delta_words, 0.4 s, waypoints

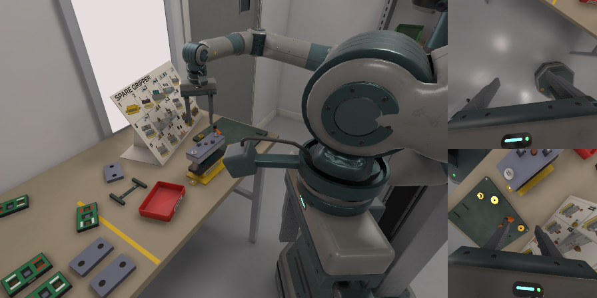R -96 489 863, 0 100 0, -98 0 -18, 70. L 97 328 162, 0 100 0, -3 0 100, 128. Base. Camera 604, 0 59 81, 100 1 0

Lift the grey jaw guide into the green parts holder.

R right 20 up 50 near 109 cw 27 L right 0 B500500500
